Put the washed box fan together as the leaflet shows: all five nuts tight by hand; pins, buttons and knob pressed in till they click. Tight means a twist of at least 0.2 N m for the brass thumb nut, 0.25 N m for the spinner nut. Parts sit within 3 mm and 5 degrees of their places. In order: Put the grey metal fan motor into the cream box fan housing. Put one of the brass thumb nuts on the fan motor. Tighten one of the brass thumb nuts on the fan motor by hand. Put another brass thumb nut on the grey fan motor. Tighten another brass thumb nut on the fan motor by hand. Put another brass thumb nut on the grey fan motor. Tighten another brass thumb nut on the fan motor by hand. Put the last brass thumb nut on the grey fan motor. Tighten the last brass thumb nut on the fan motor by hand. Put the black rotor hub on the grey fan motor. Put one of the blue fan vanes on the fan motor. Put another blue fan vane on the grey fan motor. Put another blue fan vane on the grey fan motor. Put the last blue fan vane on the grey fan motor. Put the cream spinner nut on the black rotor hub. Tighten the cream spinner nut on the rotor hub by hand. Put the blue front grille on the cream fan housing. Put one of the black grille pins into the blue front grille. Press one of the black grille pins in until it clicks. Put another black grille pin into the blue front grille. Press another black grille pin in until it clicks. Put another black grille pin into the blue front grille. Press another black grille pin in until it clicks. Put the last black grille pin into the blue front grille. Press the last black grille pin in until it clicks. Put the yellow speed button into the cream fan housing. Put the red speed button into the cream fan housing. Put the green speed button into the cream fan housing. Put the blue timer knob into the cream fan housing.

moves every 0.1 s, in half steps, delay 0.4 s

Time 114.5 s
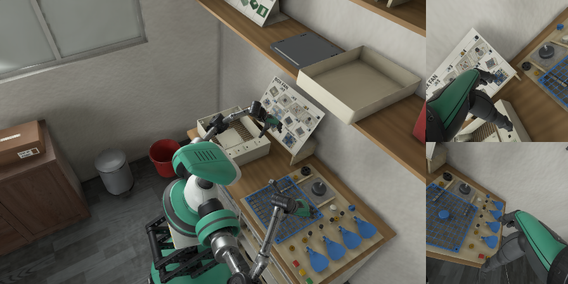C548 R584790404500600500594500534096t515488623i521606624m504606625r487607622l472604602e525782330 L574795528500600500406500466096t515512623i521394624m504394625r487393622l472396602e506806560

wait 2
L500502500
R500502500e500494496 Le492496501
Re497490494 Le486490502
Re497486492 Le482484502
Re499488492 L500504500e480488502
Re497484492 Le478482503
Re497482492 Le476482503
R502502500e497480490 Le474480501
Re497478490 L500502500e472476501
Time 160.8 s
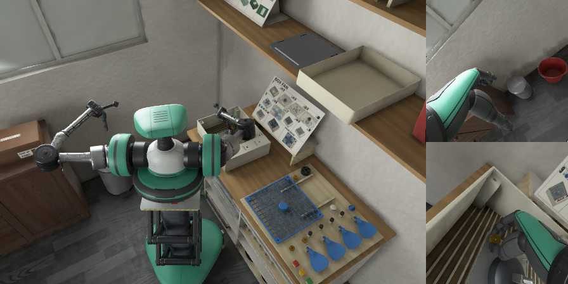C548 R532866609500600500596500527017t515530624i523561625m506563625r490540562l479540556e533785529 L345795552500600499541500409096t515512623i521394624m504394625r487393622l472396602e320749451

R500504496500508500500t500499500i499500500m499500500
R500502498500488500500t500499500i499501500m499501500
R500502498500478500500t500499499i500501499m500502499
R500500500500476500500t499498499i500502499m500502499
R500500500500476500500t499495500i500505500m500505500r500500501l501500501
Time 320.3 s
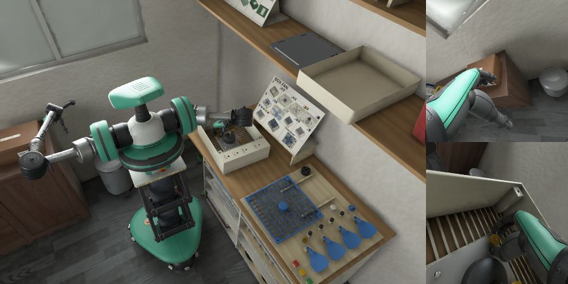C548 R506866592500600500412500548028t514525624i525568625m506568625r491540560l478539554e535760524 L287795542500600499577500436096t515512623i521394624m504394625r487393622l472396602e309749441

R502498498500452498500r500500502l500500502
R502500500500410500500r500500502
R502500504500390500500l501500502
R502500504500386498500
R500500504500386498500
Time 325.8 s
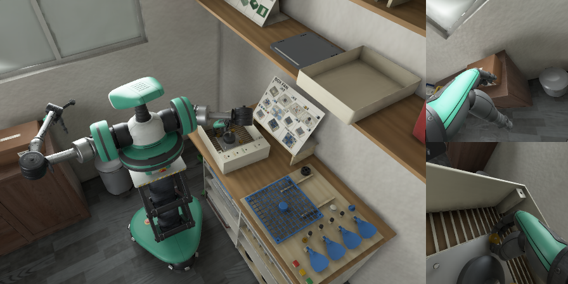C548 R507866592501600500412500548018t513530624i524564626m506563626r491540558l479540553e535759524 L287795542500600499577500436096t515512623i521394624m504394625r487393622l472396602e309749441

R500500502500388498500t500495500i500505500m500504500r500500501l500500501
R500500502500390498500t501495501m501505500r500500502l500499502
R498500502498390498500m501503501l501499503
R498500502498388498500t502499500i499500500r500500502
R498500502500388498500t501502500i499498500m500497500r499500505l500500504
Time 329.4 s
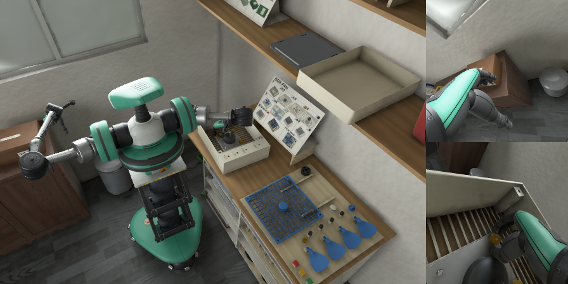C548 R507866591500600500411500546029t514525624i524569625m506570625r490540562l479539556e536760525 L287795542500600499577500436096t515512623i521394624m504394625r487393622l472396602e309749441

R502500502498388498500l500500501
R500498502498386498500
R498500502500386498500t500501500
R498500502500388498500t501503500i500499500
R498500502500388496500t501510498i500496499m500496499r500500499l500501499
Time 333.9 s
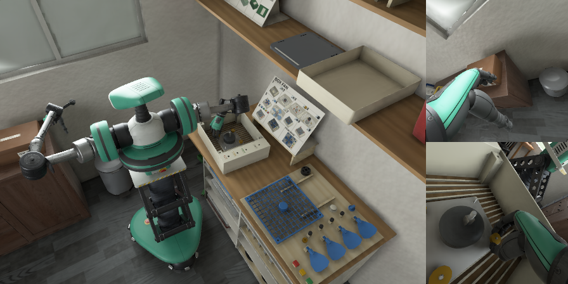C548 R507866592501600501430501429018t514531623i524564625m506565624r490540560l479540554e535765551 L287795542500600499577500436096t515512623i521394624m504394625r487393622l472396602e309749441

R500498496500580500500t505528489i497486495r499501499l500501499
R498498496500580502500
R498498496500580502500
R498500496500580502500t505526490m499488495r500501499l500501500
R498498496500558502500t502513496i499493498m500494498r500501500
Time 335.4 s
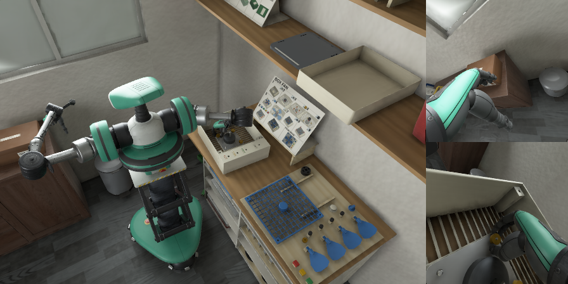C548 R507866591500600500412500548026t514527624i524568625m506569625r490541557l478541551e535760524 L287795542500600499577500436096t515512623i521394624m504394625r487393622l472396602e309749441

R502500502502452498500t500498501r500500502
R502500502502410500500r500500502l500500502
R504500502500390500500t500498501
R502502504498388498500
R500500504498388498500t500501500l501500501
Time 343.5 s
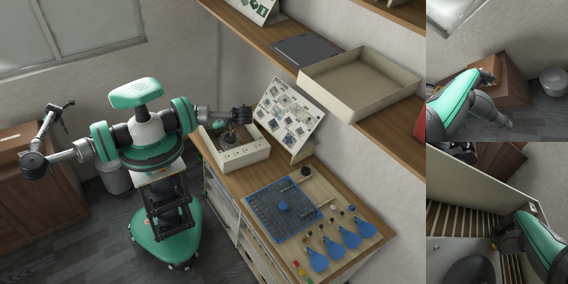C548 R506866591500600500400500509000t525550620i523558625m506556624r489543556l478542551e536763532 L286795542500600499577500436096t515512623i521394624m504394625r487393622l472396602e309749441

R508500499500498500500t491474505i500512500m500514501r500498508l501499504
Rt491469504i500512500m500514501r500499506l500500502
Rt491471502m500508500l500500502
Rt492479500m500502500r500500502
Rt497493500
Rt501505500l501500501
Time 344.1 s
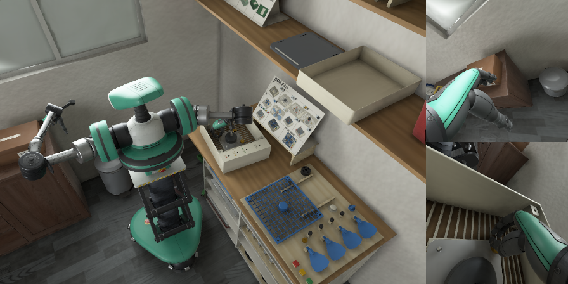C548 R506866591500600500400500507024t519530624i523569625m506569625r490540564l478540557e536763531 L286795542500600499577500436096t515512623i521394624m504394625r487393622l472396602e309749441

R500492498t503510500
R502482498500498498500l500499501
R502478500
R500478500500500500500
R500484500
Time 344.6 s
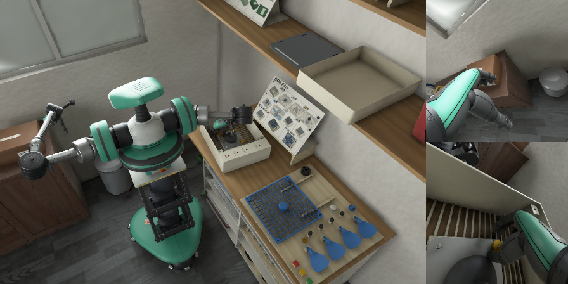C548 R507866591500600500400500507038t513518624i523572625m506572625r490540566l479540559e536763531 L286795542500600499577500436096t515512623i521394624m504394625r487393622l472396602e309749441

hold
hold
hold
R500476500
R500448500
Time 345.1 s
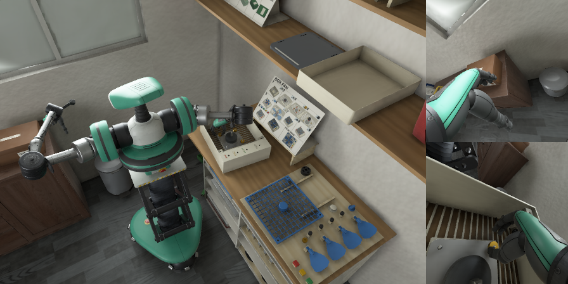C548 R507861591500600500400500507035t515522624i523572625m506572625r490540566l478539560e536761529 L287795542500600499577500436096t515512623i521394624m504394625r487393622l472396602e309749441

R500420500
R501400506500496500500
R506396530500486500500
R511408559498476500500t500499500i500501500m500501500
R517438587498466500500
R518468599500462500500i500501500m500502500
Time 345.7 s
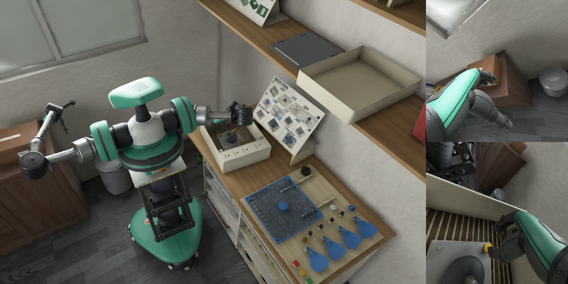C548 R507845592500600501400500506035t515522624i523572625m506572625r490540566l478539560e535756523 L287795542500600499577500436096t515512623i521394624m504394625r487393622l472396602e309749441

R512490585500468500500t500499500i500501500m500501500
R507498560500478500500
R503498528500488500500
R501498508
hold
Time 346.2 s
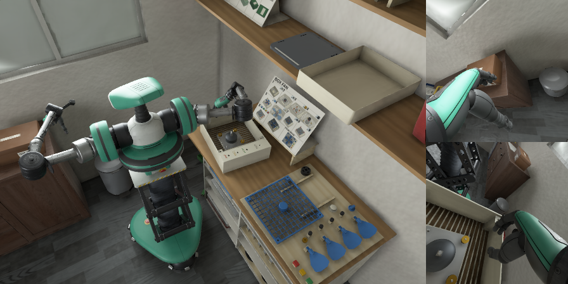C548 R511831610500600500402500480037t515521624i523573625m506573625r490540566l478539560e536759542 L287795542500600499577500436096t515512623i521394624m504394625r487393622l472396602e309749441

hold
hold
hold
R502500500
hold
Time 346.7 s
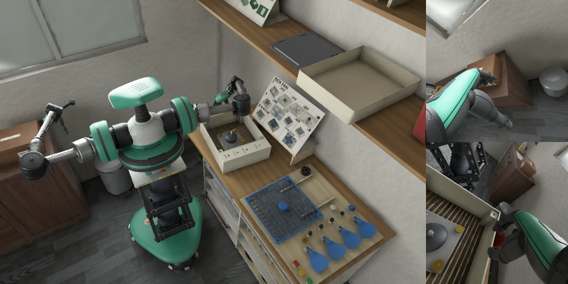C548 R511831616500600500404500473038t515520624i524573625m506573625r490540566l478539560e535760547 L286795542500600499577500436096t515512623i521394624m504394625r487393622l472396602e309749441

hold
hold
B498500498
B492498491
B484496480
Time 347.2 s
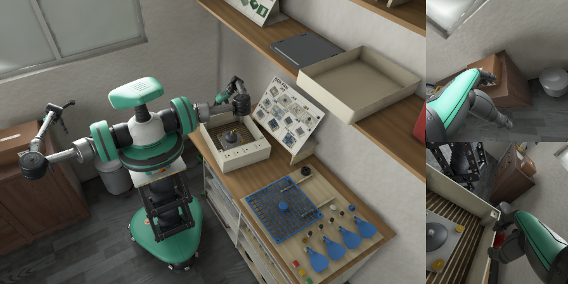C548 R512831616500600500404500473038t515520624i524573625m506573625r490540566l478539560e535760547 L287795542500600499577500436096t515512623i521394624m504394625r487393622l472396602e309749441

B476494470
B467492460
B459490451
B453490442
B448489435
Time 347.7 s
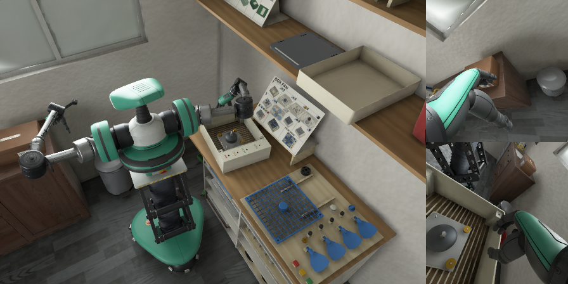C548 R524831603500600500402500480038t515520624i524573625m506573625r490540566l478539560e541760536 L294795545500600499572499431096t515512623i521394624m504394625r487393622l472396602e310749442

R500498496 B442488430
B438488425
B435488421
B434487419
B434487419
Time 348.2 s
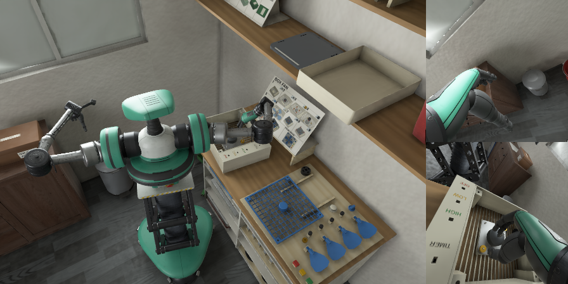C548 R560831552500600500400500503038t515520624i524573625m506573625r490540566l478539560e561760486 L323795549500600499554499416096t515512623i521394624m504394625r487393622l472396602e314749445

B435487421
B436487423
B440488427
B445489432
B450489439
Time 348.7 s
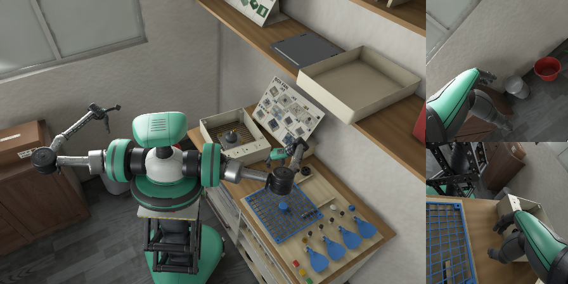C548 R585831484500600500405500530038t515520624i524573625m506573625r490540566l478539560e568760414 L357794545499600499530500405096t515512623i521394624m504394625r487393622l472396602e320749448

B456490446
B463492455
B471493465
B480494475
B489497485
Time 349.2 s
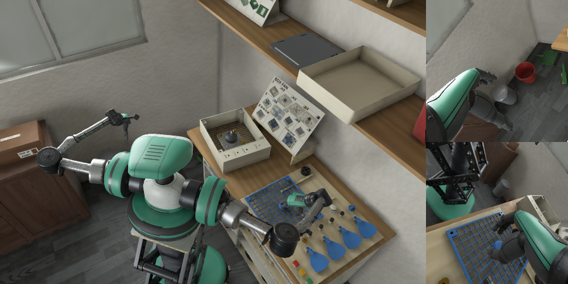C548 R592831419500600501415500552038t515520624i524573625m506573625r490540566l478539560e558760356 L384794533499600500506500400096t515512623i521394624m504394625r487393622l472396602e326749449

hold
hold
hold
hold
hold
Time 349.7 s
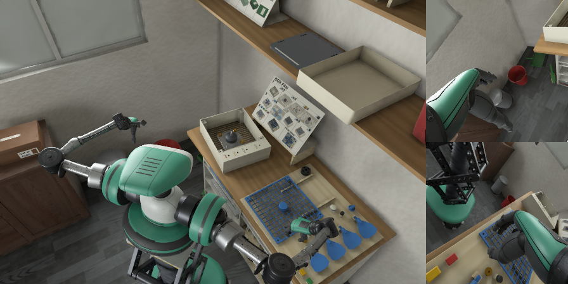C548 R590831397500600501419500559038t515520624i524573625m506573625r490540566l478539560e551760337 L393794528499600500498500400096t515512623i521394624m504394625r487393622l472396602e328749449

hold
hold
hold
R518498514500492500500
R540496527500482500500
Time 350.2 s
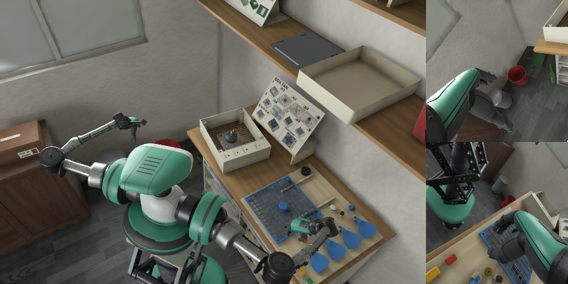C548 R590831398500600500419500559038t515520624i524573625m506573625r490540566l478539560e551760337 L393794529499600500498500400096t515512623i521394624m504394625r487393622l472396602e328749449

R564502545500470500500
R577514555500462500500
R573540556500464500500
R558564547500470500500
R538582530500480498500
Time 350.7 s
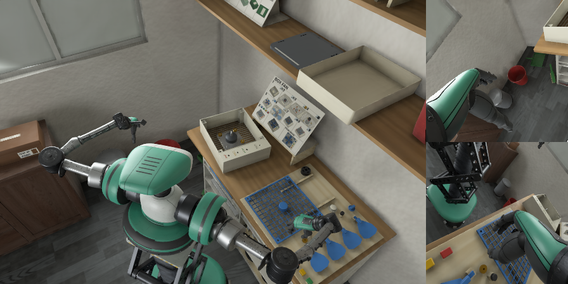C548 R598831403500600500412500548038t515520624i524573625m506573625r490540566l478539560e559763347 L393794529499600500498500400096t515512623i521394624m504394625r487393622l472396602e327749449

R518586514500490498500
R506572503
R502552500
R500526500
R500508500
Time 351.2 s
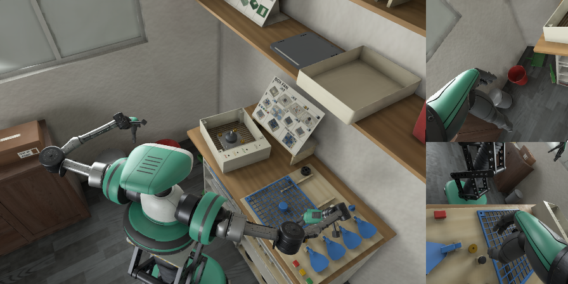C548 R611850414499600500404499526038t515520624i524573625m506573625r490540566l478539560e569773374 L393795529499600500498500400096t515512623i521394624m504394625r487393622l472396602e328749449

R500500500
hold
hold
hold
hold
R500498498
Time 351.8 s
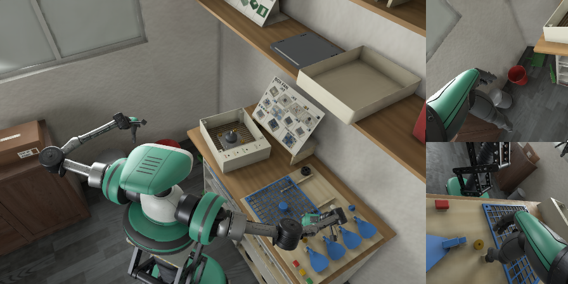C548 R612855414500600500404500526038t515520624i524573625m506573625r490540566l478539560e569776377 L393795529499600500498500400096t515512623i521394624m504394625r487393622l472396602e327749449

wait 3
R505512487
R509528477
R509540479
R506546487
R502546496
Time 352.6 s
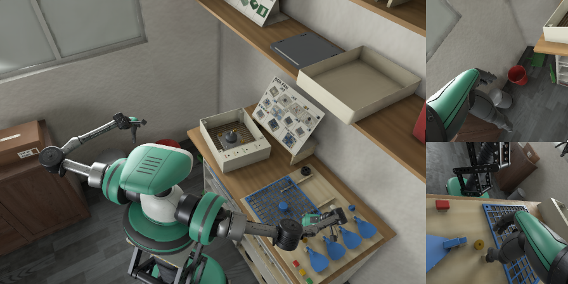C548 R612855412500600500404500526038t515520624i524573625m506573625r490540566l478539560e569776377 L393795529499600500498500400096t515512623i521394624m504394625r487393622l472396602e328749449

R500538500
R500520500
R500506500
R500500498
hold
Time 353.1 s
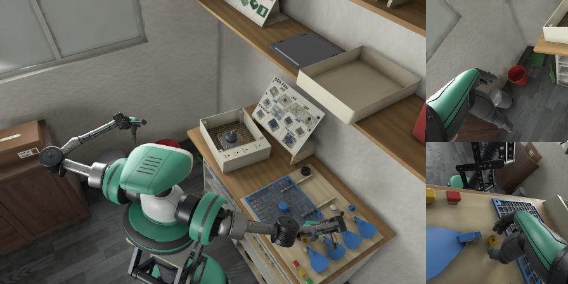C548 R613866409500600500404500526038t515520624i524573625m506573625r490540566l478539560e568784384 L393795529499600500498500400096t515512623i521394624m504394625r487393622l472396602e327749449

Rt500502500i500497500m500497500
Rt500505500i500495500m500495500
Ri500495500m500495500
Rt500504500i500495500m500495500
Rt500503500i500495500m500495500
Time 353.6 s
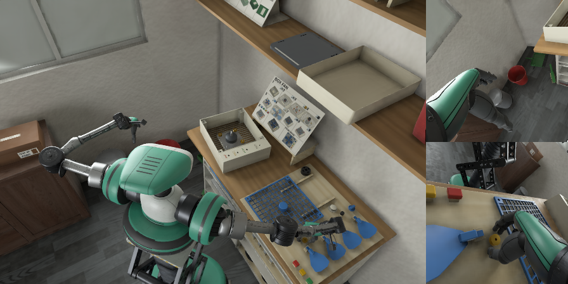C548 R613867409500600500404500526035t515521624i524572625m506571625r490540566l478539560e568785385 L393795529499600500498500400096t515512623i521394624m504394625r487393622l472396602e327749449

Rt500503500i500495500m500495500
Rt500504500i500495500m500495500
Rt500499500i500495500m500499500
Rt500503499i500498499m500499499
Rt501509498i499497498m500497498r500500498l501501498
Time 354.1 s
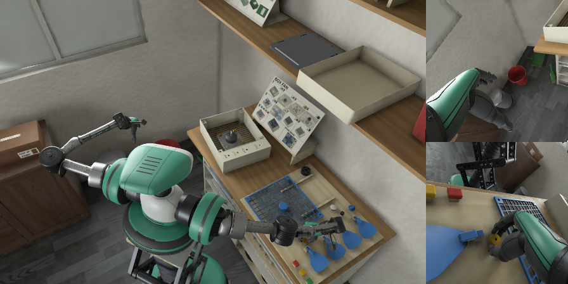C548 R613867409500600500404500526023t515526624i524564626m506564625r490540566l478539560e568784385 L393795529499600500498500400096t515512623i521394624m504394625r487393622l472396602e328749449

Rt502513497i499497498m500495498r500500497
Rt501509498m500496499r500500497l501501497
Rr500500497
Ri499495499r500500497l501500498
Rr500500497l500500498
